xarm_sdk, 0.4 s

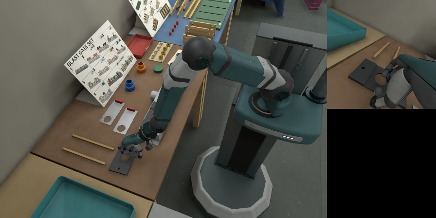R 385 -474 850, 35 2 -94, 13 -99 3, 20, tips 16 22 106, 17 69 107, 6 44 73. Base. Camera 758 -87 1801, -56 -30 -78, -42 90 -4
arm.set_servo_cartesian([385.0, -474.5, 850.0, 178.2, -20.3, 8.1])
arm.set_gripper_position(175)
arm.move_thumb(16.4, 21.7, 106.1)
arm.move_index(17.1, 69.3, 107.1)
arm.move_middle(6.3, 43.8, 73.4)
base.move(0.0, 0.0, 0.0)

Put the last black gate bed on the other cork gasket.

arm.set_servo_cartesian([385.3, -474.9, 819.6, 178.0, -19.6, 8.6])
arm.set_gripper_position(192)
arm.move_thumb(17.1, 21.3, 106.1)
arm.move_index(17.0, 72.6, 107.7)
arm.move_middle(6.3, 43.5, 74.3)
